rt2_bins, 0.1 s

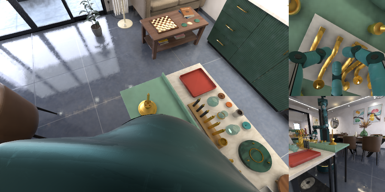R 203 -231 850, 16 -27 -95, -78 -62 5, 23, tips 0 -20 153, 17 10 152, -17 10 153. Base. Camera 91 18 1700, 44 13 -89, 28 -96 0

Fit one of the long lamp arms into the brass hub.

0 125 129 125 128 128 128 215 128 128 128 128 128 128 128 128 128 128 128 128
